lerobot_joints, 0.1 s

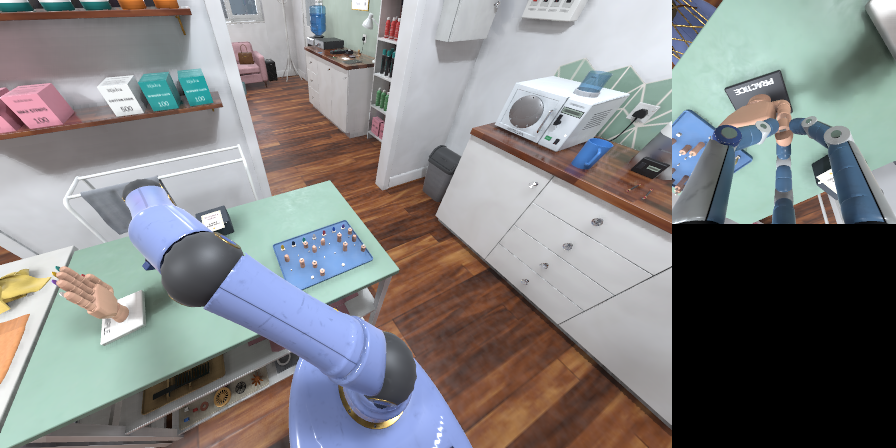R joints -54 47 -36 66 27 75 -1, 531 326 172, 0 0 -100, 94 35 0, 15, tips 0 -15 146, 13 8 146, -15 8 146. Torso joints 527. Base. Camera 13 117 732, 62 -30 -72, -43 -90 0
{"j1.pos": -53.9, "j2.pos": 46.7, "j3.pos": -36.4, "j4.pos": 66.3, "j5.pos": 26.7, "j6.pos": 74.7, "j7.pos": -0.8, "grip.pos": 11, "thumb_x.pos": 0.0, "thumb_y.pos": -15.3, "thumb_z.pos": 146.0, "index_x.pos": 13.3, "index_y.pos": 7.9, "index_z.pos": 146.3, "middle_x.pos": -14.5, "middle_y.pos": 7.9, "middle_z.pos": 146.0, "t1.pos": 526.6, "forward.pos": 0.0, "left.pos": 0.0, "turn_left.pos": 0.0}

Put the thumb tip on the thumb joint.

{"j1.pos": -54.0, "j2.pos": 46.5, "j3.pos": -36.4, "j4.pos": 66.8, "j5.pos": 26.7, "j6.pos": 74.3, "j7.pos": -0.9, "grip.pos": 1, "thumb_x.pos": 0.0, "thumb_y.pos": -7.5, "thumb_z.pos": 142.6, "index_x.pos": 2.1, "index_y.pos": 1.6, "index_z.pos": 140.1, "middle_x.pos": -3.4, "middle_y.pos": 2.5, "middle_z.pos": 140.5, "t1.pos": 526.6, "forward.pos": 0.1, "left.pos": 0.0, "turn_left.pos": 0.0}
